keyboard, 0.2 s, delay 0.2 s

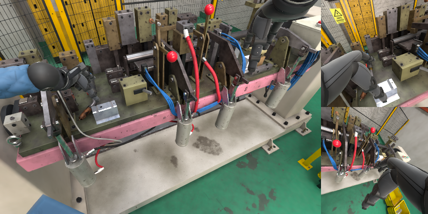R 222 195 386, 0 100 0, 34 0 94, 96, tips 17 -13 122, 29 106 124, 6 107 125, -18 107 121. L -258 401 517, 36 89 27, 42 10 -90, 96, tips 17 13 122, 29 -106 123, 6 -107 125, -13 -40 67. Camera 553, 0 70 72, 100 0 0

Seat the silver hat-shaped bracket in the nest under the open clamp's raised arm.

L> f21 x13 thumb 0 -8 1 index -1 9 1 middle 0 9 0
